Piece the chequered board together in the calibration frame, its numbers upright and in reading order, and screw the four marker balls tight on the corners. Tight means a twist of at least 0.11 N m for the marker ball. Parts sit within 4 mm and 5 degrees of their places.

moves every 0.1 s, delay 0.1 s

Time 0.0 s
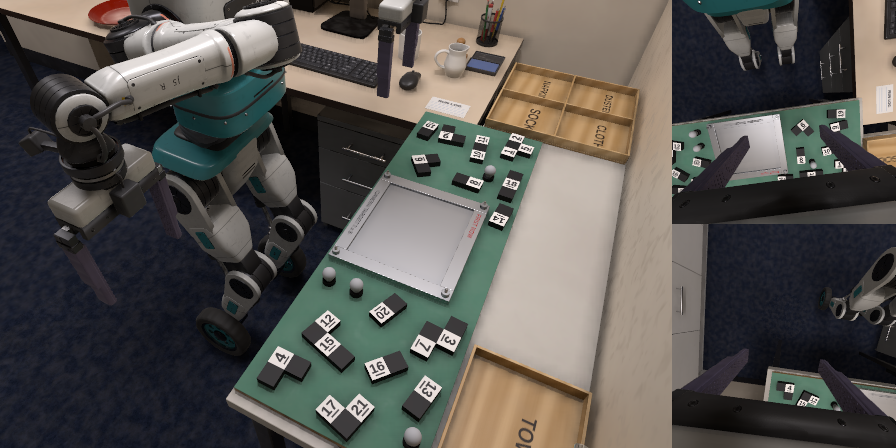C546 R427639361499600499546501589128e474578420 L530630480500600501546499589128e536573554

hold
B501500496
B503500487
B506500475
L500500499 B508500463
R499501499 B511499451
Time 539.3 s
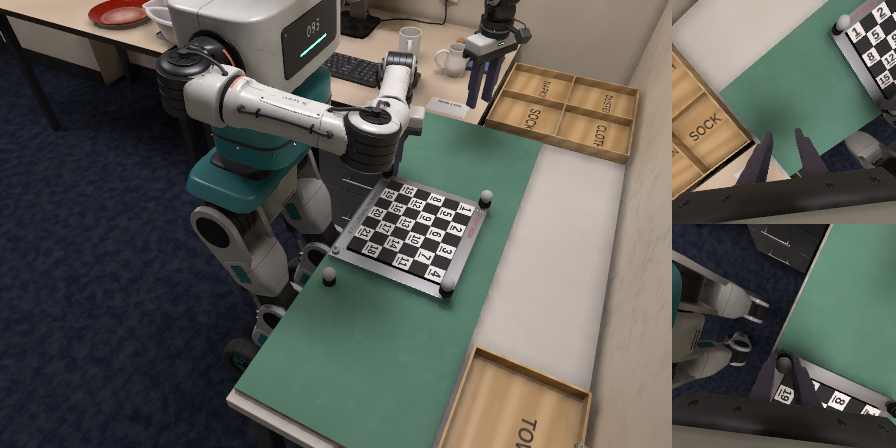C546 R529686471498600500598502480026e511610400 L587663509500600499416500445040e557605577

R500500500500499500500
hold
hold
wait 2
R500500500500500500515
hold
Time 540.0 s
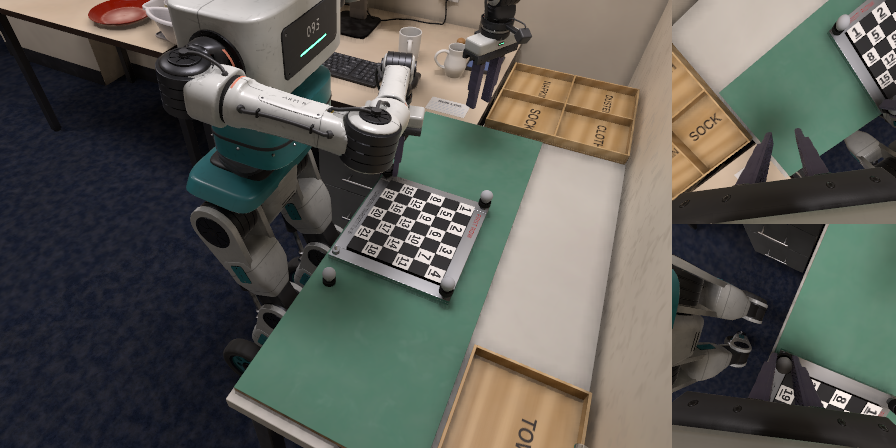C546 R529686471498600500597502477026e511610400 L587663509500600499416500445040e557605577

hold
hold
hold
hold
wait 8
R500492500
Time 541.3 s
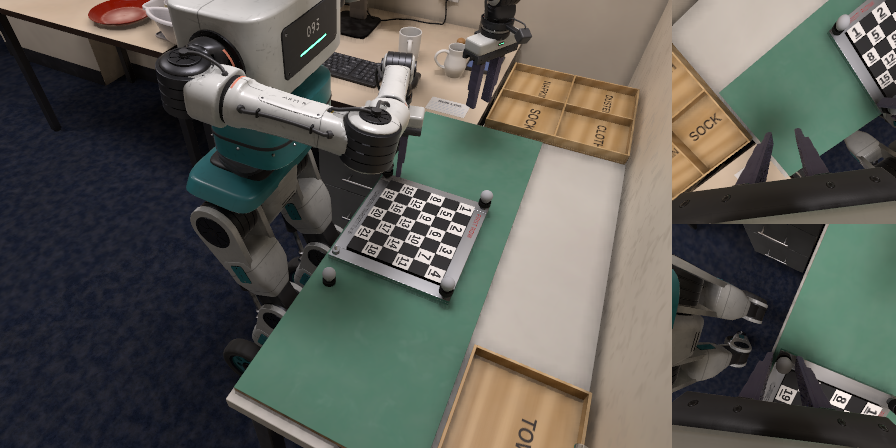C546 R529686471498600500597502477041e511610400 L587663509500600499416500445040e557605577

R500482500
R500471500
R499466499
R494469489500501500500
R490476479500502501500
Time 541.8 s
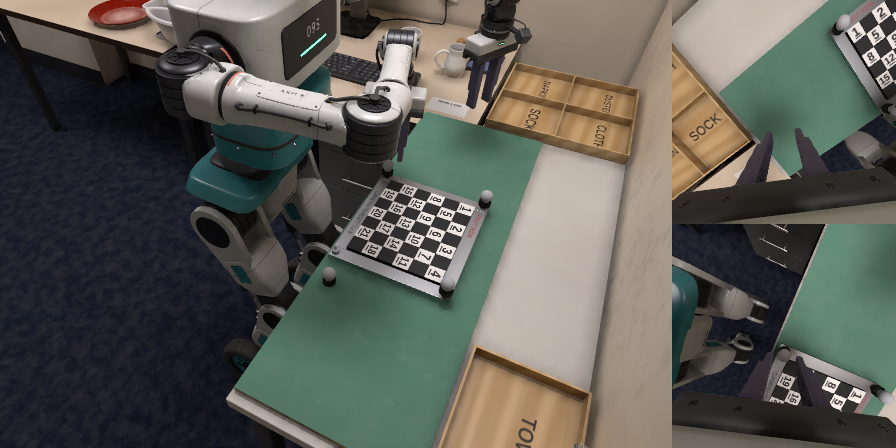C546 R528673470498600501597502477041e512604399 L587663509500600499416499445040e557605577

R487486471500504501500
R485493467500505500500
R483498465500504500500
R483500464500504501500
R483501464499505501500
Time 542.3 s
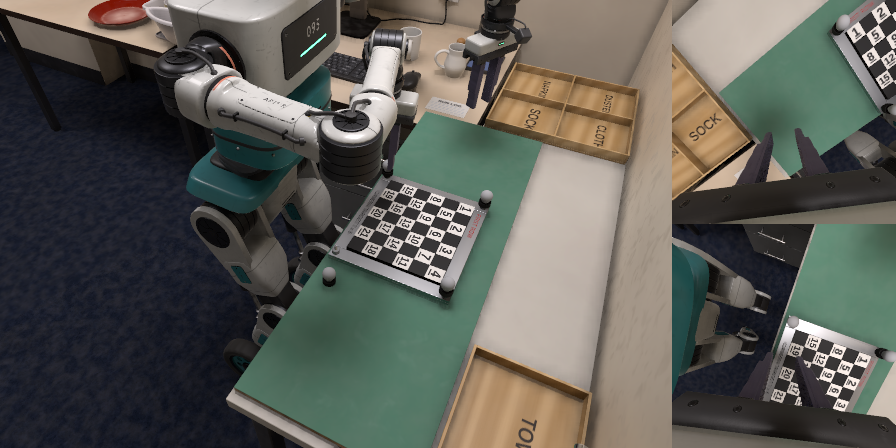C546 R519667451498600502595502469041e501600379 L586663509500600499416499445040e557605577

R484500465499505501500
R484500465499504501500
R484500464500504500500
R483500464500505500500
R483500465499505501500
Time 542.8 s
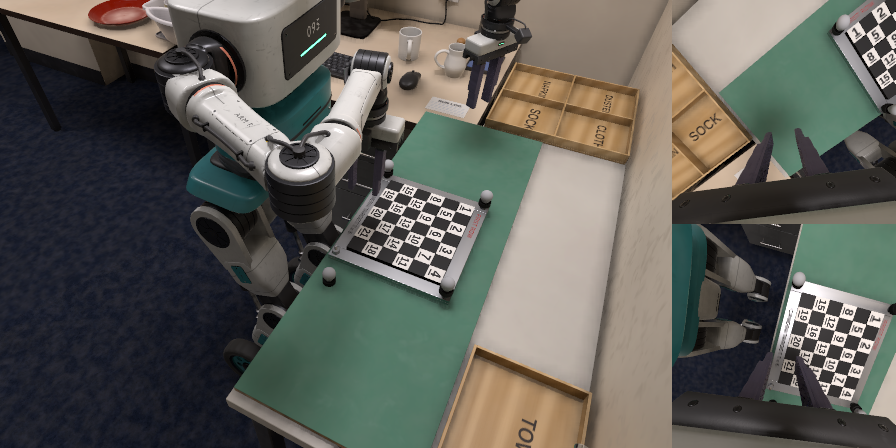C546 R510667431499600502592502461041e483600362 L587663509500600499416499445040e557605577

R484500465499504501500
R484501465500504500500
R484502465500505500500
R484502465499505501500
R484503465499504501500
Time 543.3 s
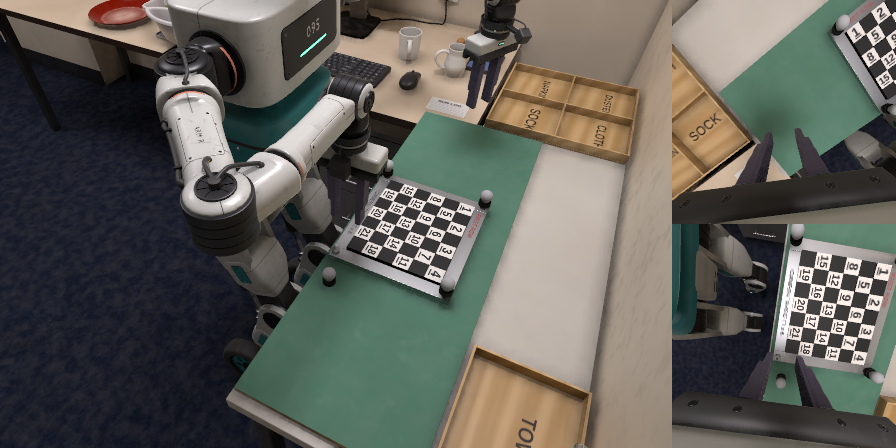C546 R502668413499600502588502453041e464601352 L586663509500600499416499445040e557605577

R484505466500504500500
R485509467500505500500
R487514469499504500500
R491520480e477502500
R496523492500501500500
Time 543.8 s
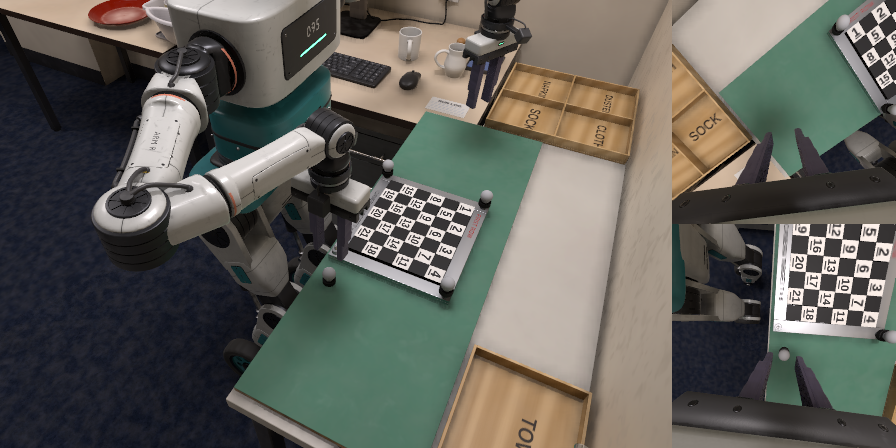C546 R494675395499600502585502447041e437603348 L586663509500600499416499445040e557605577

R499519498
R499513500
R500507500
hold
hold
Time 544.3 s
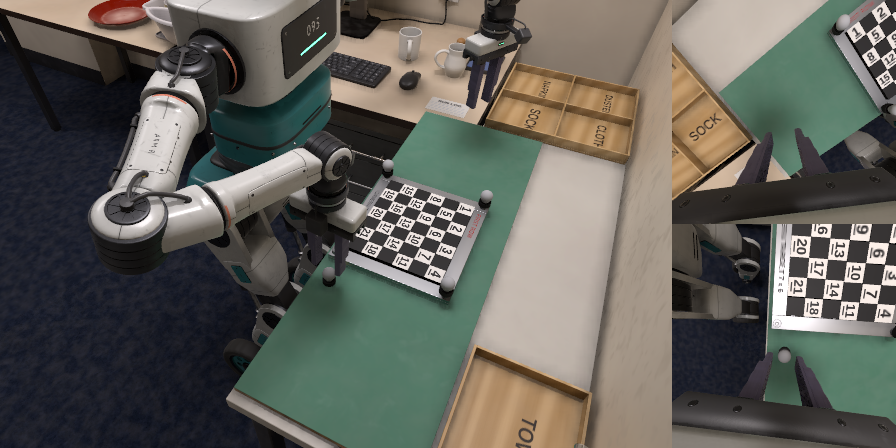C546 R494681395499600502584502447041e437605348 L587663509500600499416500445040e557605577

hold
R500501500
R500503500
R500505500
R500506501
R500506501
R500506500
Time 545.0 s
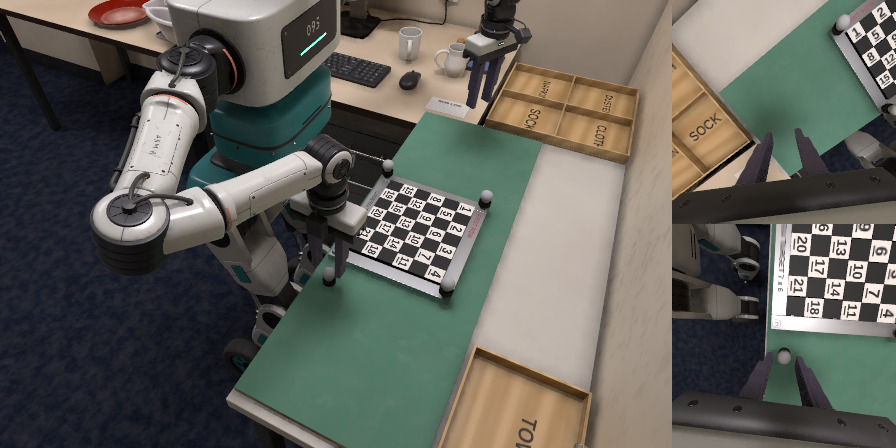C546 R494683395499600502584502447041e437606348 L587663509500600499416500445040e557605577

R500505499
R500505500
R500506500499500500500
R500506500
R500505500
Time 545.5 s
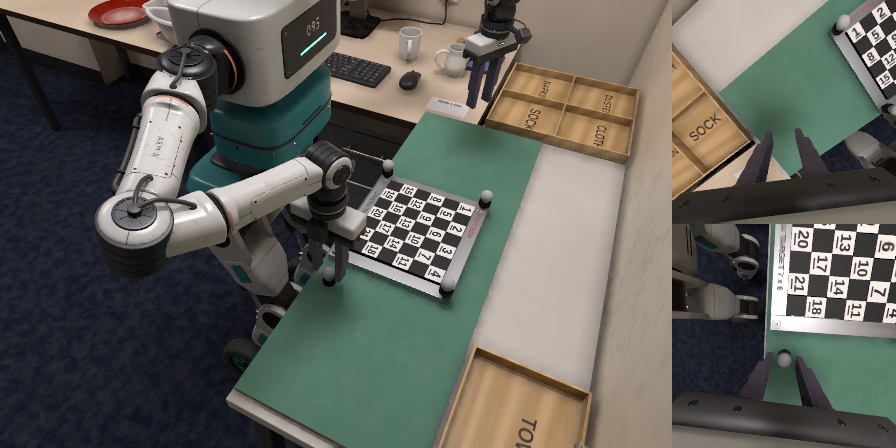C546 R494686395499600501584502446041e438607348 L587663509500600499416500445040e557605577

R500505500
R500505500
R500506500
R500506500
R500506500
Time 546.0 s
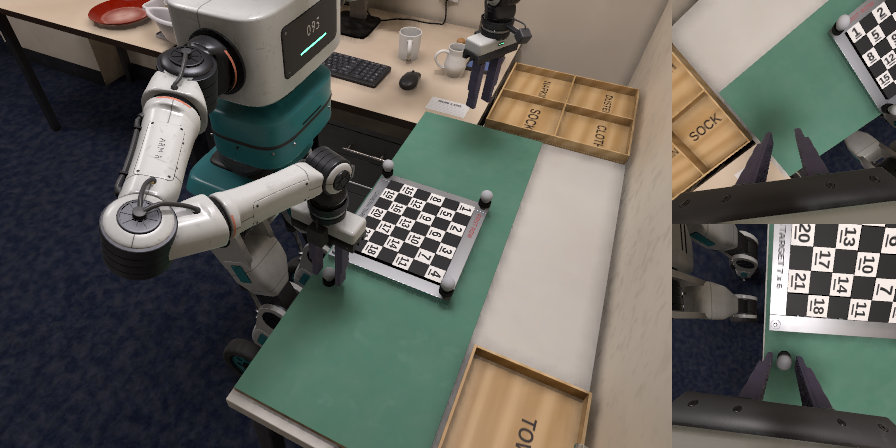C546 R494689395499600501584502446041e438608348 L587663509500600499416500445040e557605577

R500505500
R500504500
R500503500
hold
hold
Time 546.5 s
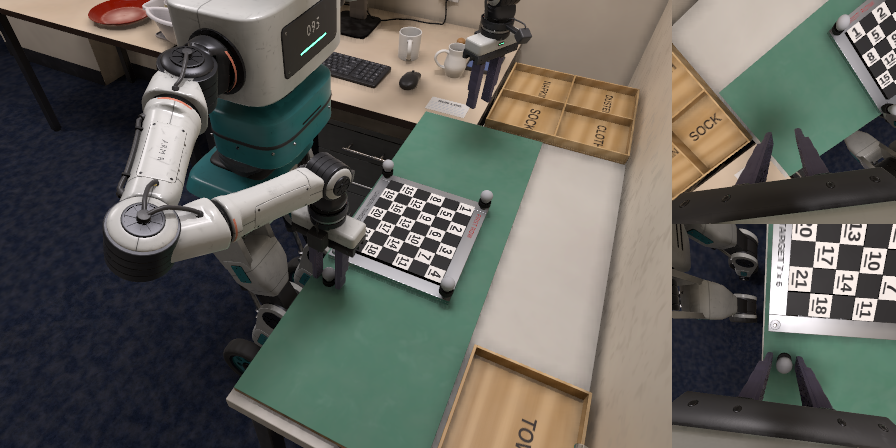C546 R494692395499600501584502447041e439609348 L587663509500600499416500445040e557605577

R500500500500500500480
hold
hold
hold
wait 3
R500495500
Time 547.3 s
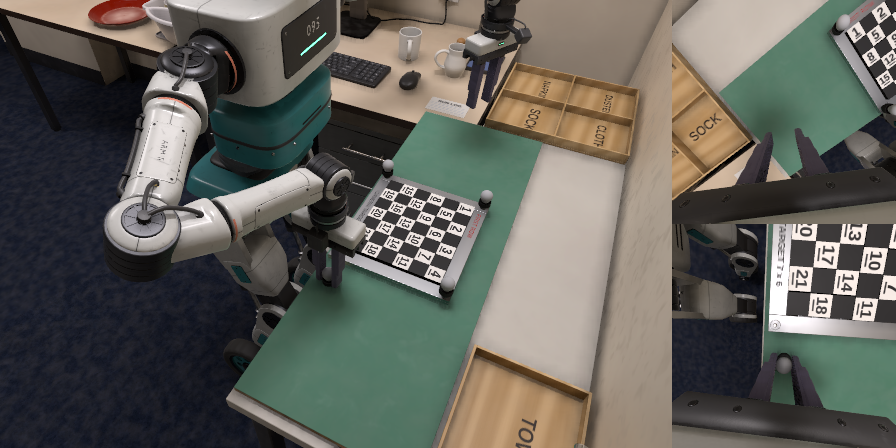C546 R494692395499600501584502447026e439609348 L587663509500600499416500445040e557605577

R500488500
R500479501
R500471503
R502473510500497500500
R504480519500494501500
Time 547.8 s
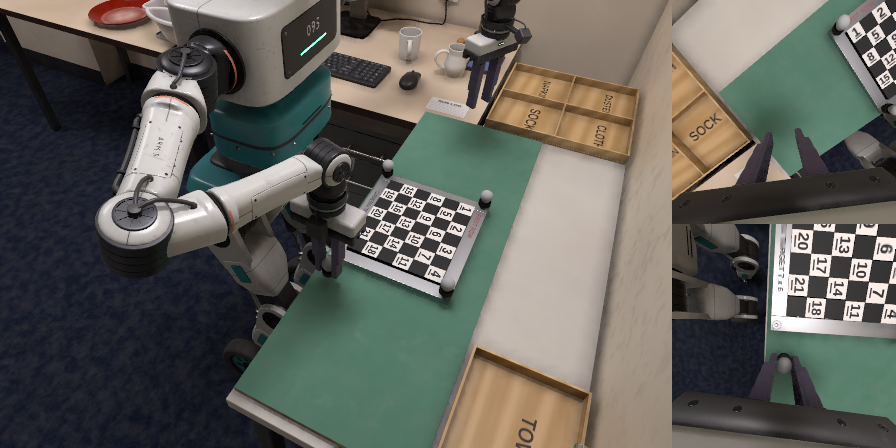C546 R494681396499600501585501447026e439605348 L586663509500600499416500445040e557605577

R506489526500492501500e532496501
R507497530500491500500
R505504526500492500500
R504510519501495500500
R502513510501497500500
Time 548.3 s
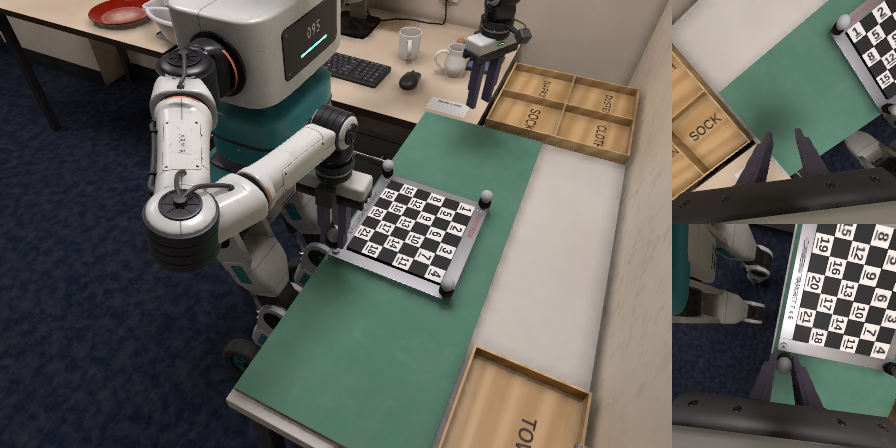C546 R497679409498600500592502460026e455606350 L587663509500600499416500445040e557605577

R501511504
R500506501
R500502499
hold
R500500500
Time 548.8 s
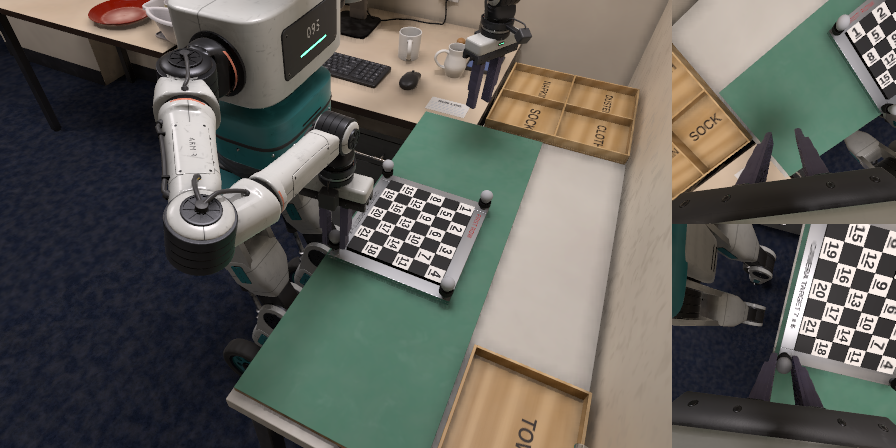C546 R497683411498600501592502461026e456608350 L587663509500600499416500445040e557605577

hold
R500501500
R501503500
R501503500
R500502500
R500502500
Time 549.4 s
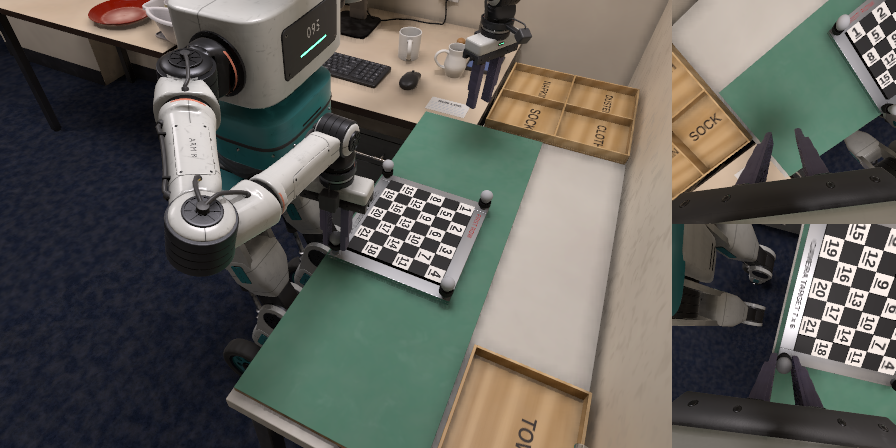C546 R497684411498600501592502461026e457609350 L587663509500600499416500445040e557605577

hold
R500501500
R500501500
R500501500
R500502500
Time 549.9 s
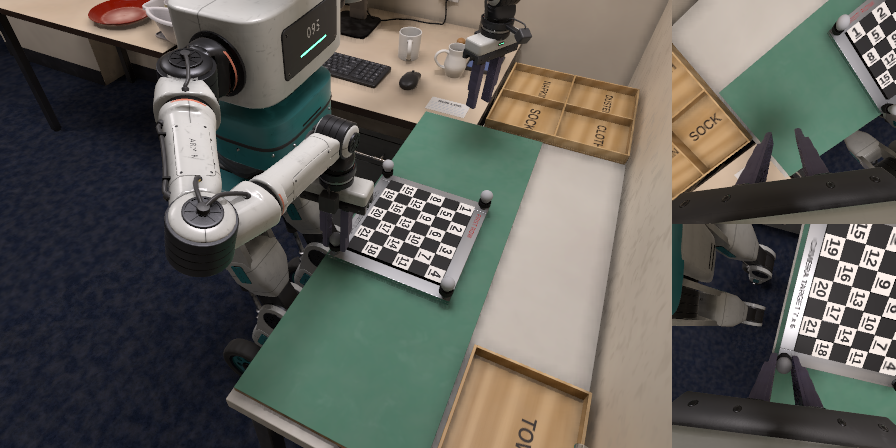C546 R497684411498600501592502461026e456609350 L587663509500600499416500445040e557605577

hold
R500501500
R500500500
hold
hold
hold
hold
hold
R500500500500500500506
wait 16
R500500500500504500500
R500500500500510500500
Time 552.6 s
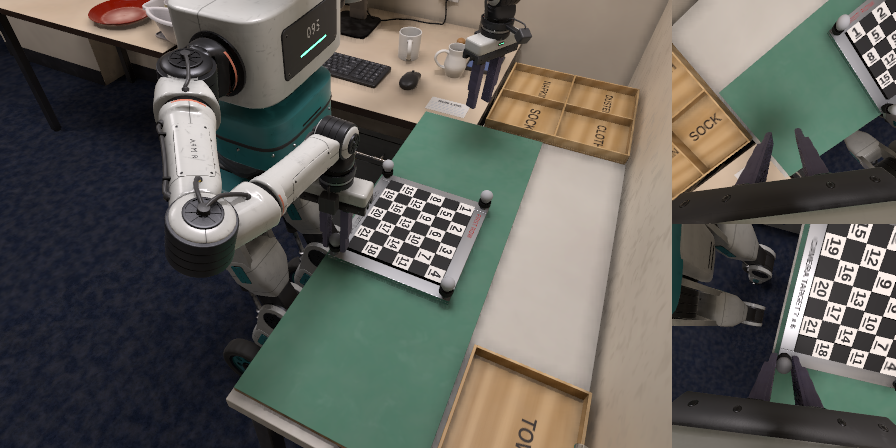C546 R497685411498600501591502459026e456609350 L587663509500600499416500445040e557605577

R500500500500514500500
R500500500500515500500
R500500500500515500500
R500500500500515500500
R500500500500515500500
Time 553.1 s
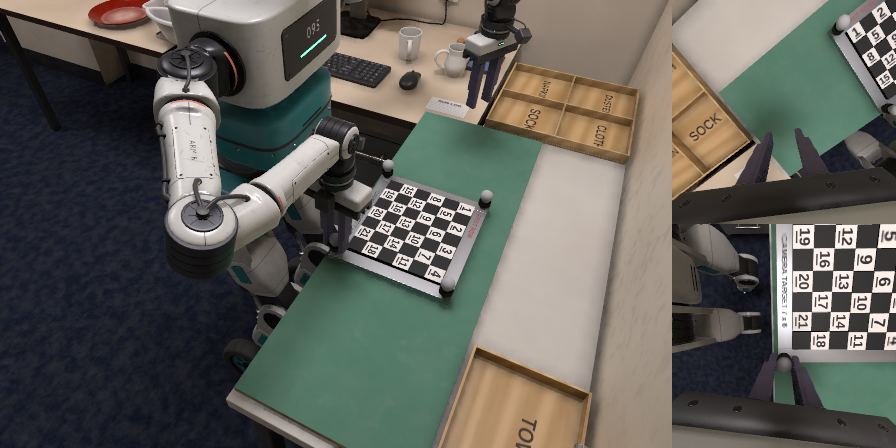C546 R497685411498600501578502438026e456610350 L587663509500600499416500445040e557605577

R500500500500515500500
R500500500500515500500
R500500500500515500500
R500500500500515500500
R500500500499515500500
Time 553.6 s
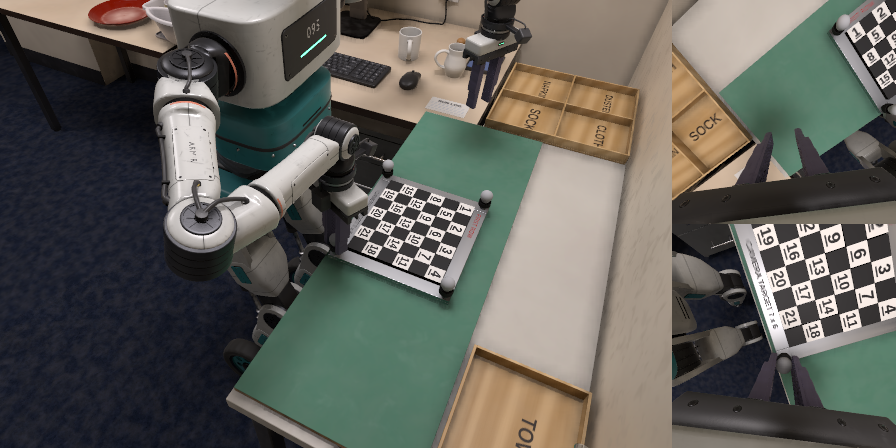C546 R497685412499600502557502418026e456611350 L587663509500600499416500445040e557605577

R500500500499515500500
R500500500500515500500
R500500500500515500500
R500500500500515500500
R500500500500515500500
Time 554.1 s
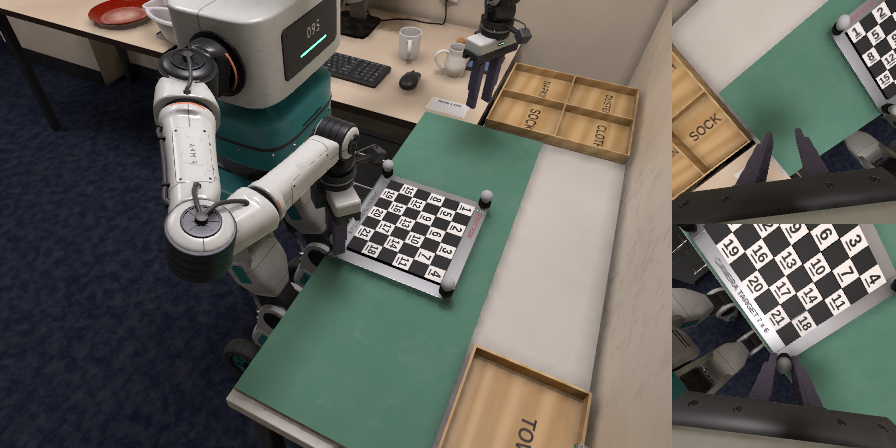C546 R497685412499600501531502405026e455612350 L587663509500600499416500445040e557605577

R500500500500515500500
R500500500500511500500
hold
R500500500499501500500
hold
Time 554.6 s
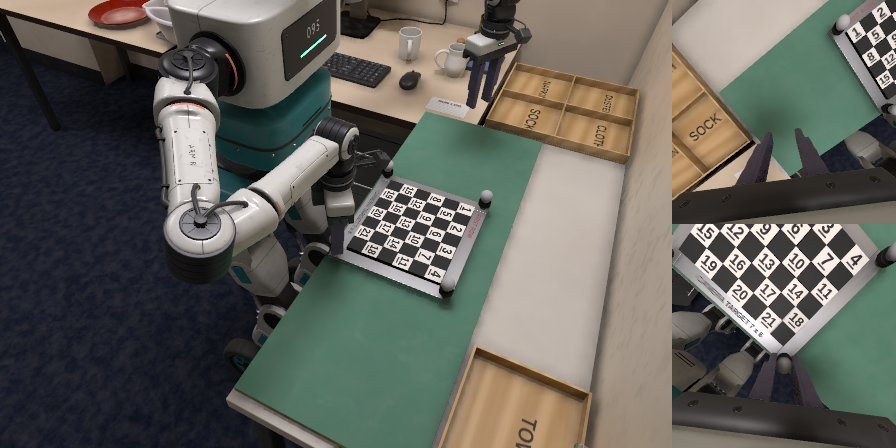C546 R497685412500600501513501401026e455613351 L587663509500600499416500445040e557605577

R500500500500500500500
R500500500500509500500
R500500500500524500500
R500500500500534500500
R500500501499537500500
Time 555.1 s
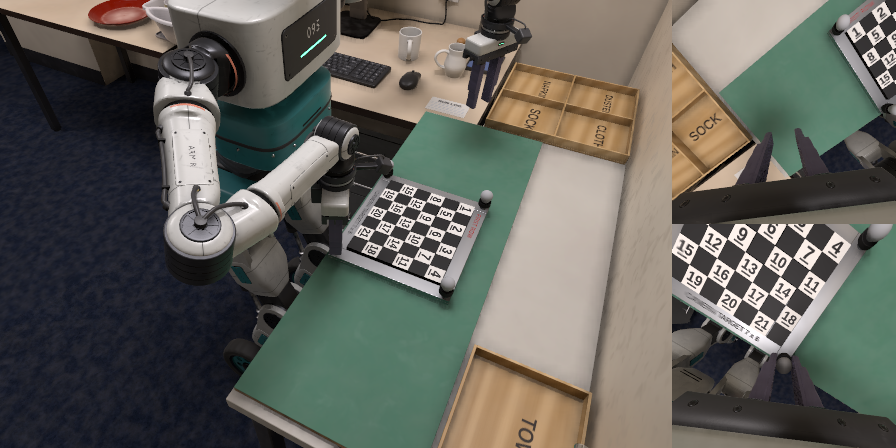C546 R497685412500600501488501401026e455614351 L587663509500600499416500445040e557605577

R500500501499538500500
R500500500500538500500
R500500500500538500500
R500500500499538500500
R500500501499538500500
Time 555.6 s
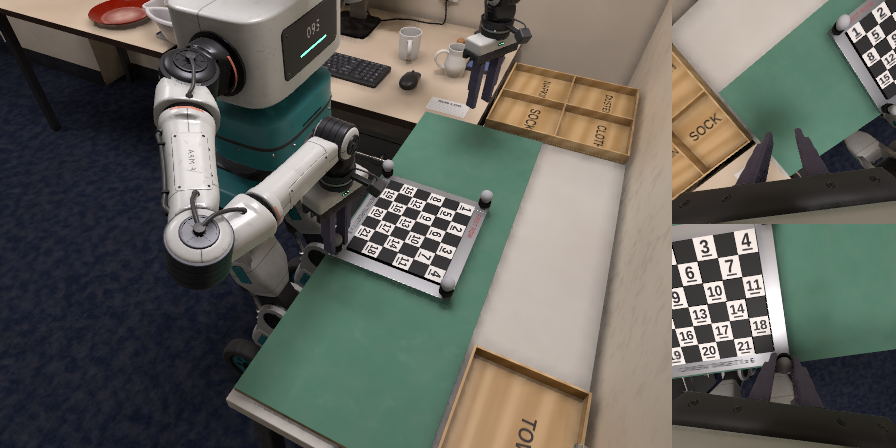C546 R498685413501600500421501439026e454617351 L586663509500600499416500445040e557605577

R500500501500537500500
R500500501500537500500
R500500501500538500500
R500500501500529500500
R500500501500514500500
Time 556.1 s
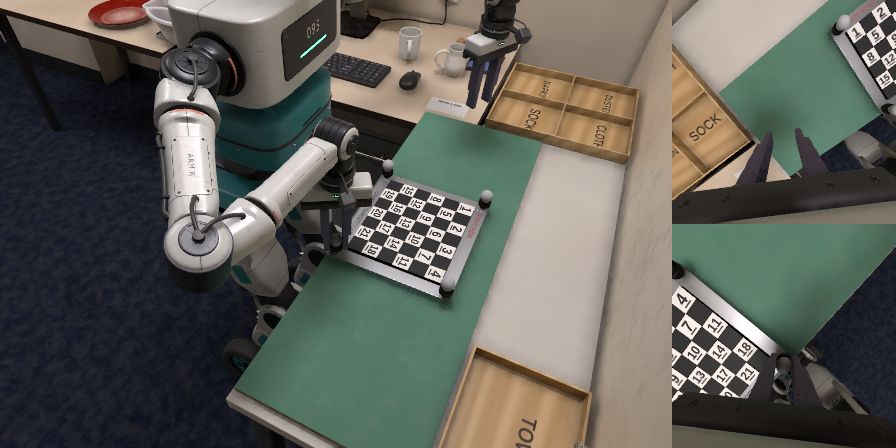C546 R498685413501600500400501498026e453620352 L587663509500600499416500445040e557605577

hold
hold
R500500500500500500515
hold
hold
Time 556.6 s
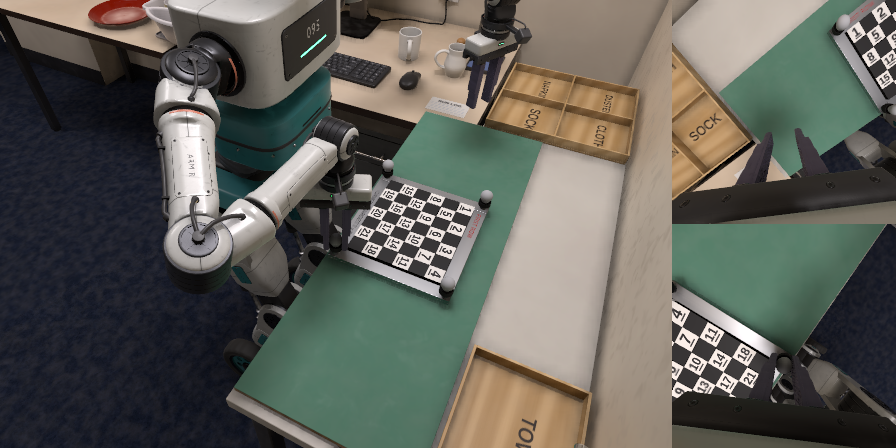C546 R498685413501600500400501506036e453620352 L587663509500600499416500445040e557605577

hold
hold
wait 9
R500500500500493500500
R500500500500481500500
R500500500500472500500
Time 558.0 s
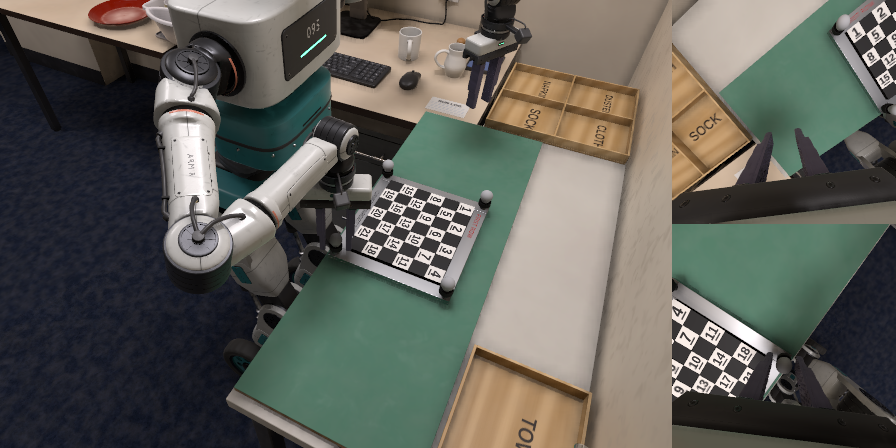C546 R498685413501600500400501497041e453620352 L587663509500600499416500445040e557605577

R500500501500470500500
R500500501500470500500
R500500500501470500500
R500500500501470500500
R500500500500470500500
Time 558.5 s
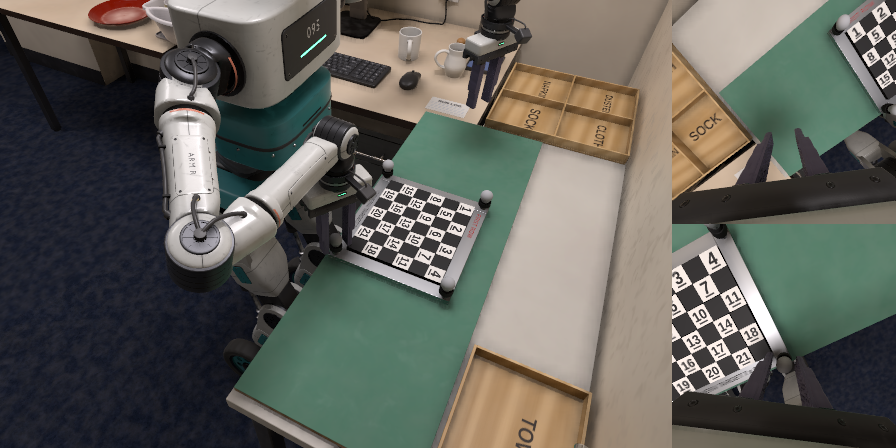C546 R498685413501600501418501443041e453619351 L587663509500600499416500445040e557605577

R500500500500470500500
R500500500500470500500
R500500500500470500500
R500500501500470500500
R500500500501470500500
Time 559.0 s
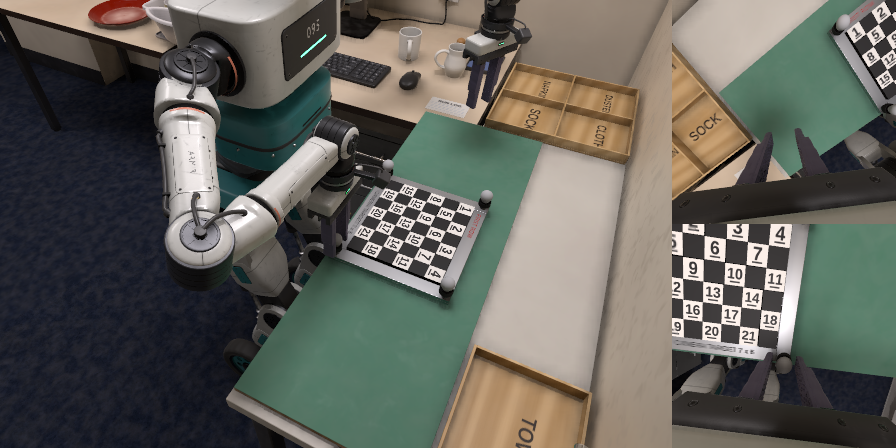C546 R497685413500600501457501410041e454618351 L587663509500600499416500445040e557605577

R500500500501470500500
R500500499500470500500
R500500500500470500500
R500500500500470500500
R500500500500470500500
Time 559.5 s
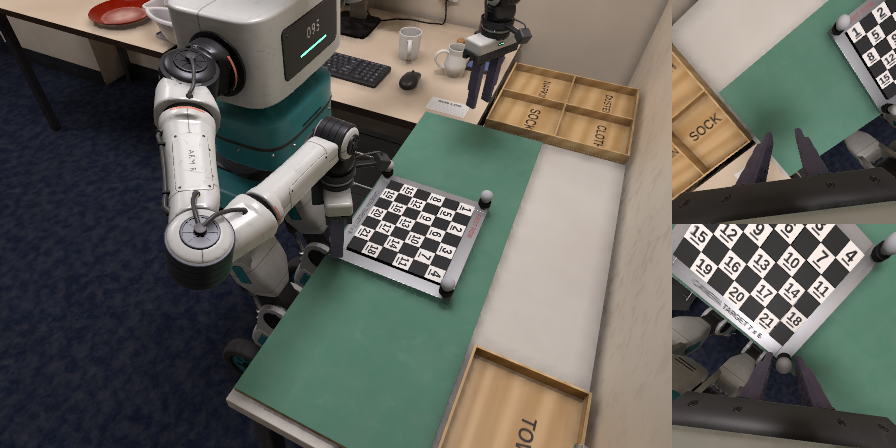C546 R497685412499600501519501402041e454617351 L587663509500600499416500445040e557605577

R500500500500470500500
R500500500500470500500
R500500500501470500500
R500500500501470500500
R500500500500470500500
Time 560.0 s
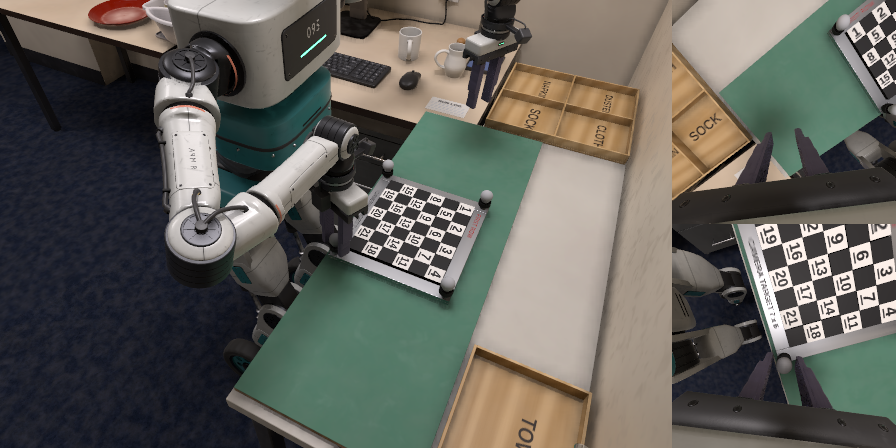C546 R497685411499600501570502429041e454616351 L587663509500600499416500445040e557605577

R500500500500470500500
R500500500500470500500
R500500500500470500500
R500500500500470500500
R500500500500477500500
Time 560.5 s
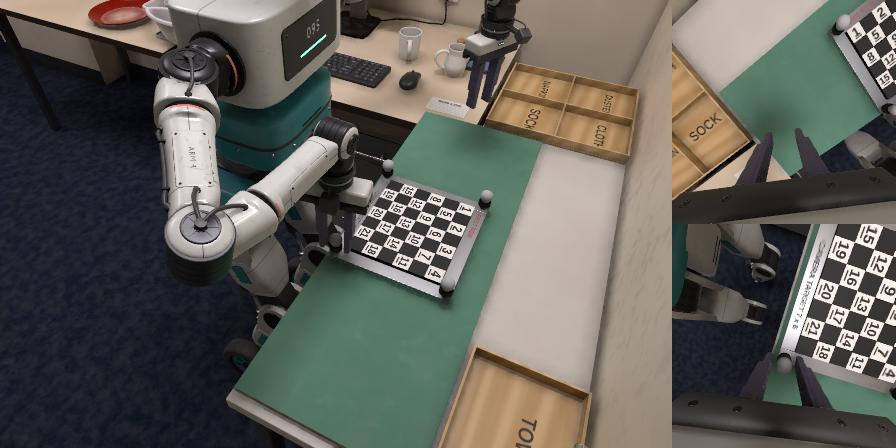C546 R497685411498600500598502479041e455615351 L587663509500600499416500445040e557605577

R500500500500489500500
hold
hold
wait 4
R500500500500500500496
hold
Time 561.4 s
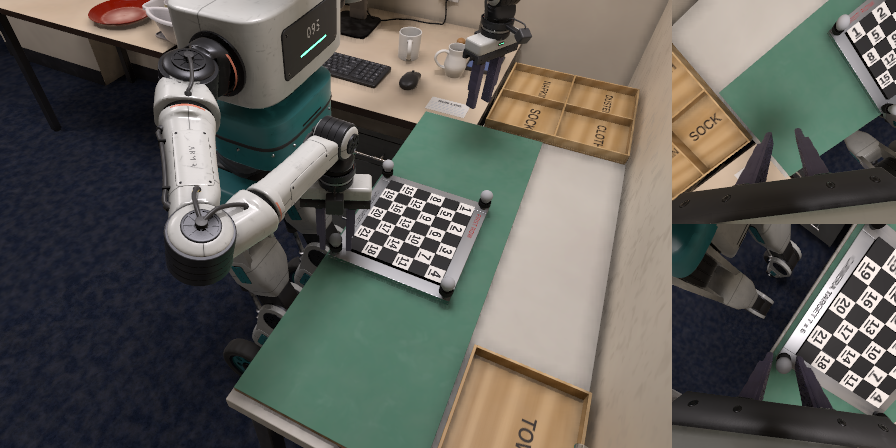C546 R498685411498600500600502494041e455614351 L587663509500600499416500445040e557605577

hold
R500500500500500500496
hold
R500500500500500500496
hold
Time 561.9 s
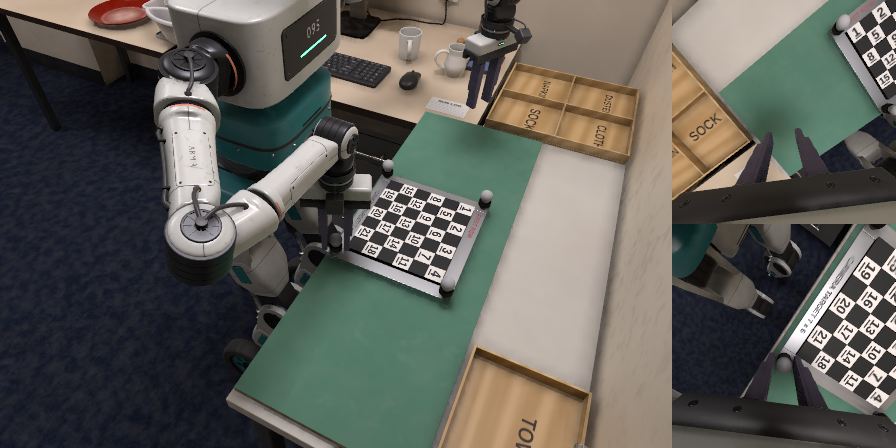C546 R498685411498600500600502494029e455614351 L587663509500600499416500445040e557605577

R500500500500500500496
hold
R500500500500500500496
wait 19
R500500500500509500500
R500500500500525500500
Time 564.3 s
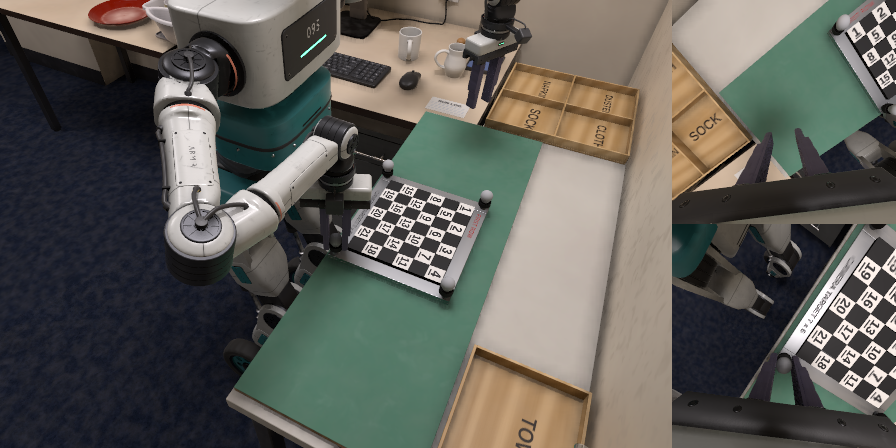C546 R497685411498600500600502494026e455614351 L587663509500600499416500445040e557605577

R500500500500535500500
R500500500500538500500
R500500500500539500500
R500500500500539500500
R500500500500539500500
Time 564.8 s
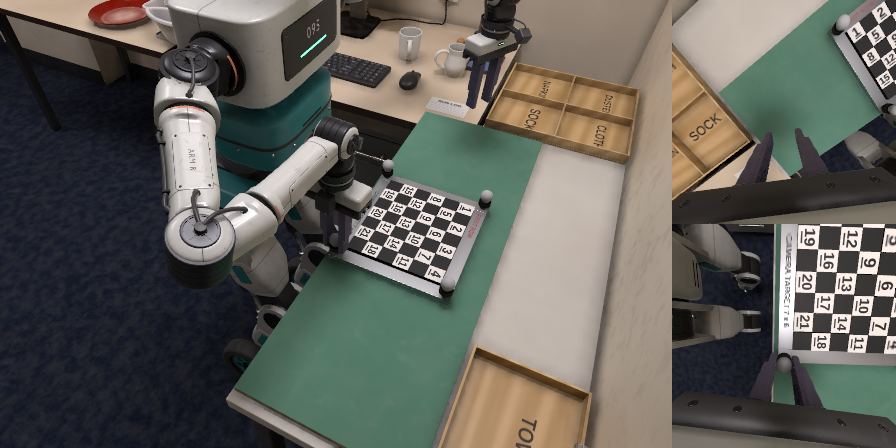C546 R497685411499600501578502437026e454617351 L587663509500600499416500445040e557605577

R500500500500539500500
R500500500500539500500
R500500500500539500500
R500500500500539500500
R500500500499539500500
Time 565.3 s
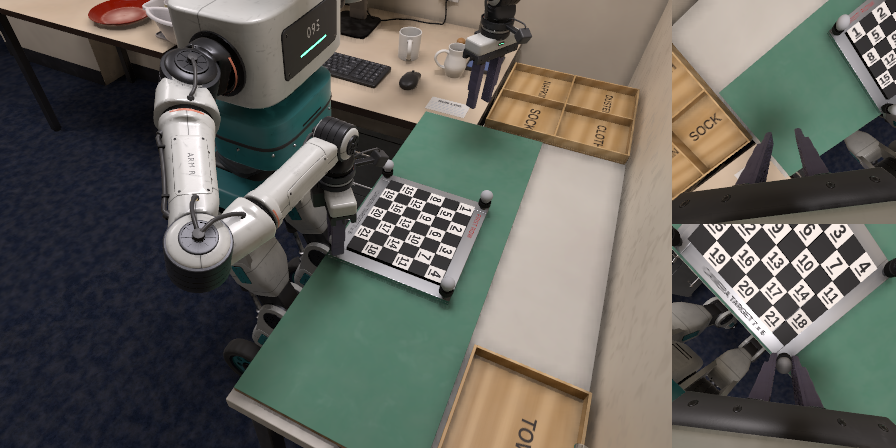C546 R497685412500600502507502400026e453620352 L587663509500600499416500445040e557605577

R500500500499539500500
R500500500500539500500
R500500500500539500500
R500500500500538500500
R500500500500538500500
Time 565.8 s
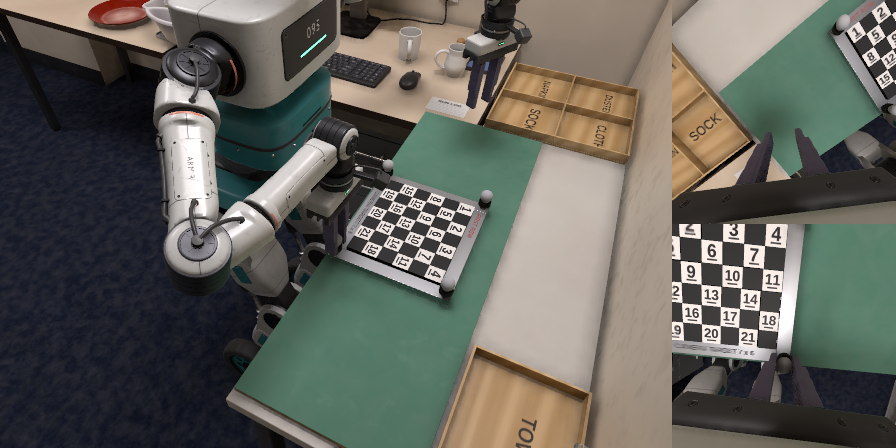C546 R497685413501600501437501422026e452623352 L587663509500600499416500445040e557605577

R500500500500539500500
R500500500500539501500
R500500500499539501500
R500500500499539500500
R500500500500530500500
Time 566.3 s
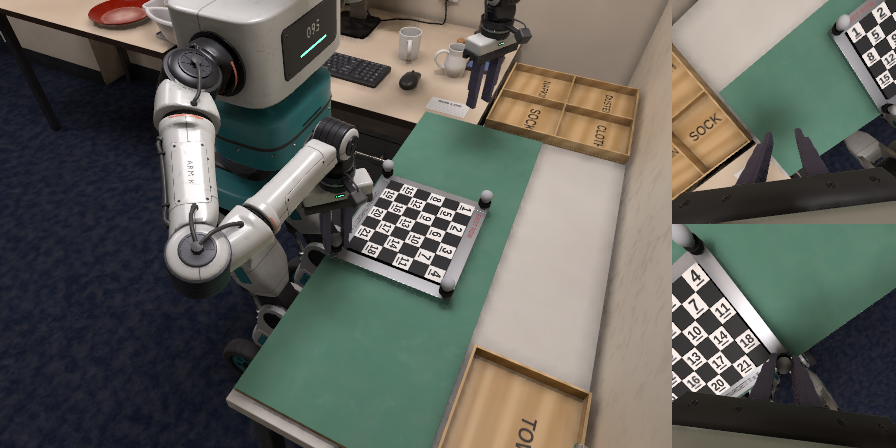C546 R498685413501600500401501486026e452627353 L587663509500600499416500445040e557605577

R500500500500514500500
hold
hold
R500500500500500500515
hold
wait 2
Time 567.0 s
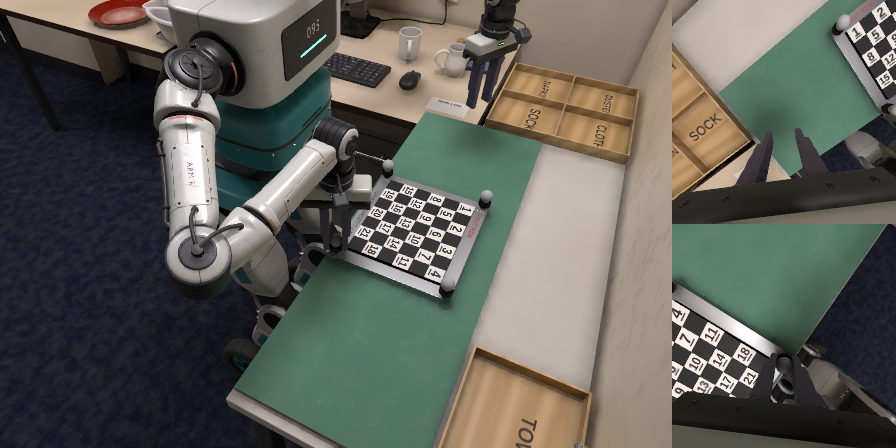C546 R498685413501600500400501506026e451627354 L587663509500600499416500445040e557605577

hold
hold
hold
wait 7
R500500500500493500500
R500500500500481500500
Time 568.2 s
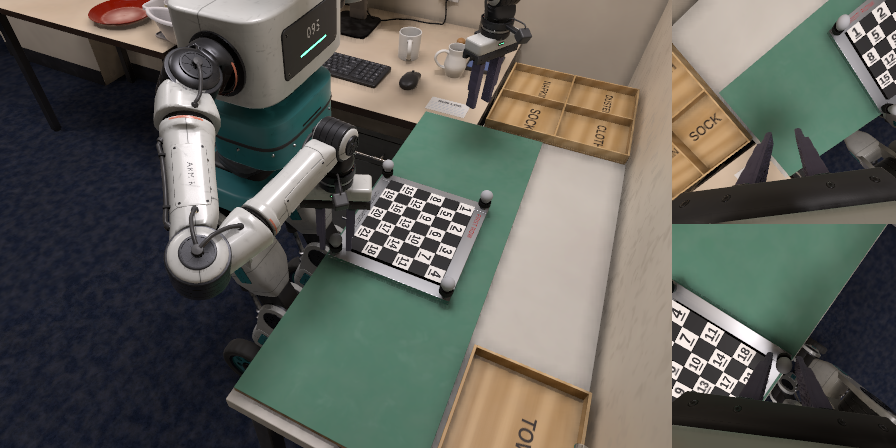C546 R498685413501600500400501501041e451627353 L587663509500600499416500445040e557605577

R500500500500473500500
R500500500500470500500
R500500500500469500500
R500500500501470500500
R500500500501470500500
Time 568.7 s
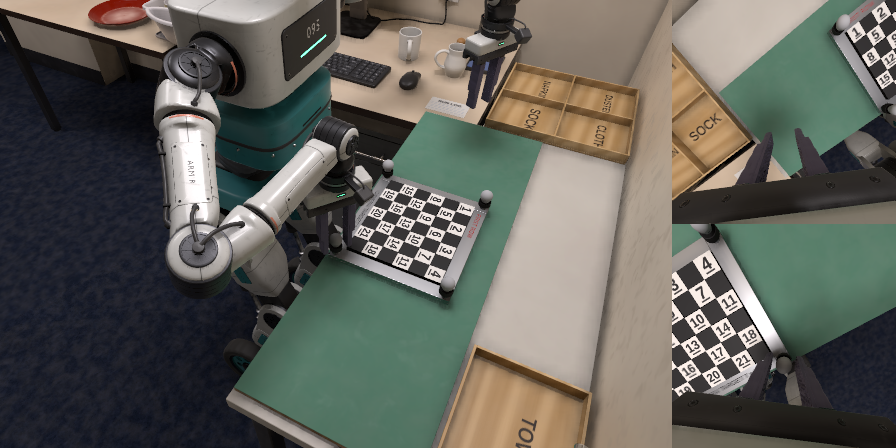C546 R498685413501600501415501448041e452625353 L587663509500600499416500445040e557605577

R500500500500470500500
R500500500500470500500
R500500500500470500500
R500500500500470500500
R500500500500470500500
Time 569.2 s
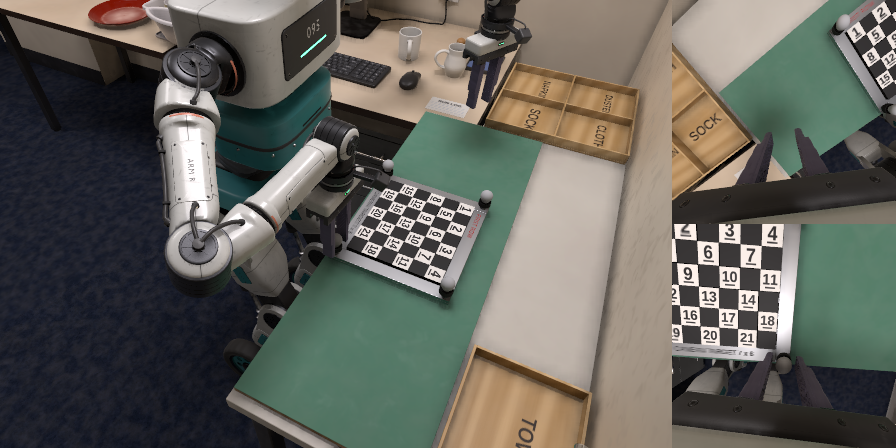C546 R497685412500600501457501410041e453624353 L587663509500600499416500445040e557605577

R500500500501470500500
R500500501501470500500
R500500500500470500500
R500500500500470500500
R500500500500470500500
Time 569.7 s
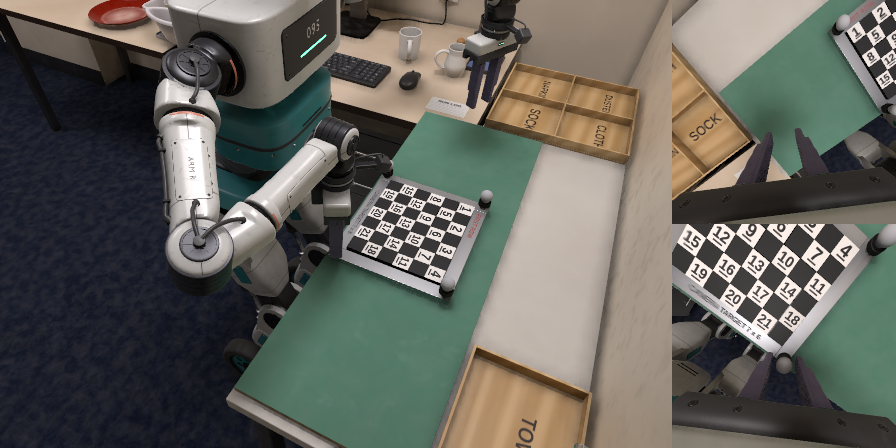C546 R497685412499600501514501401041e453623352 L587663509500600499416500445040e557605577

R500500500500470500500
R500500500500470500500
R500500500501470500500
R500500500501470500500
R500500499500470500500
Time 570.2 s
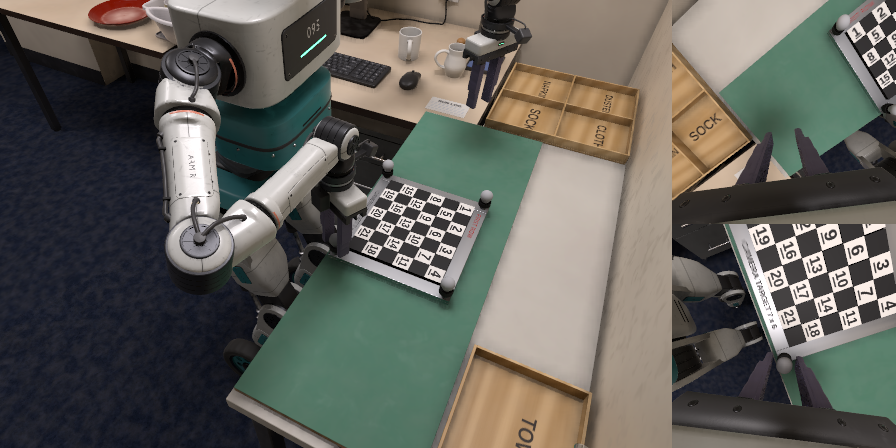C546 R497685412499600501561502421041e453621352 L587663509500600499416500445040e557605577

R500500499500470500500
R500500500500470500500
R500500500500470500500
R500500500500470500500
R500500500500470500500
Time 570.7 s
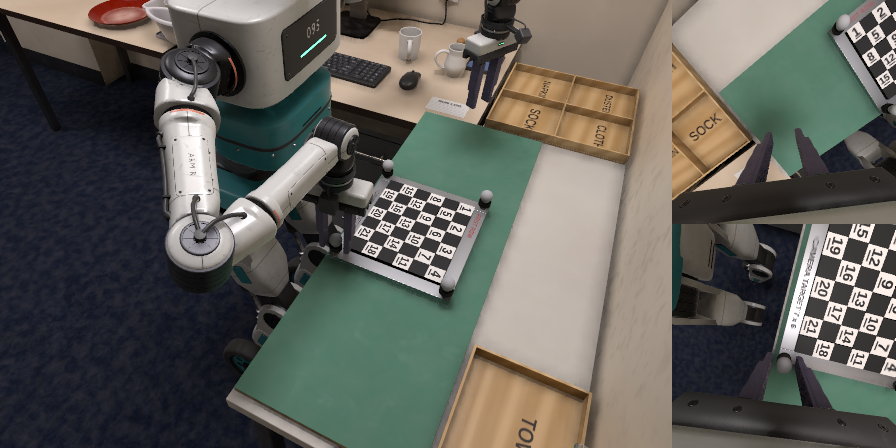C546 R497685411498600500596502473041e454620352 L587663509500600499416500445040e557605577

R500500500500477500500
R500500500500489500500
hold
hold
hold
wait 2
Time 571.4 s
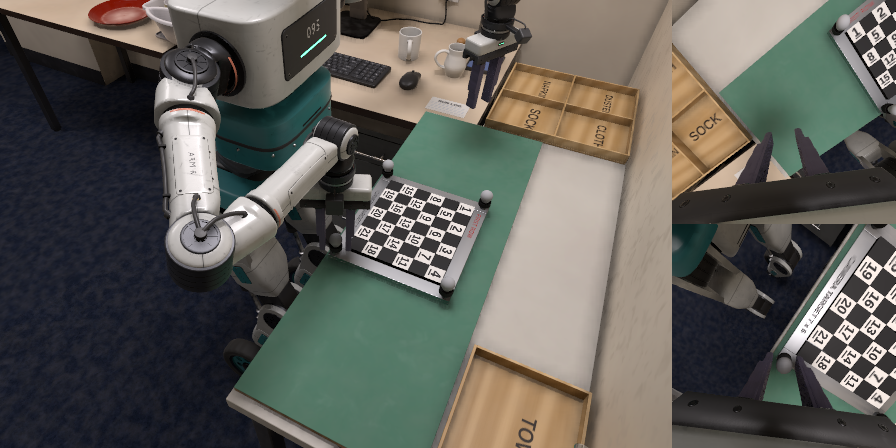C546 R497685411498600500600502494041e454619351 L587663509500600499416500445040e557605577

hold
R500500500500500500496
hold
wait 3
R500500500500500500496
hold
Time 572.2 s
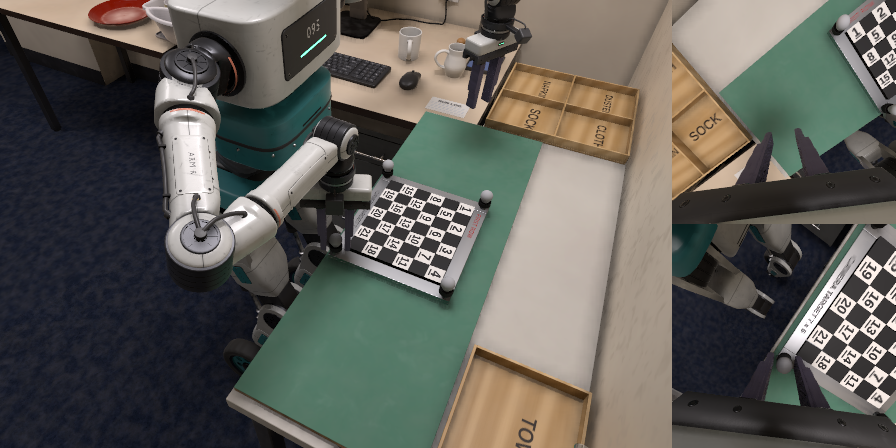C546 R497685411498600500600502494033e454619351 L587663509500600499416500445040e557605577

R500500500500500500496
hold
R500500500500500500496
hold
R500500500500500500496
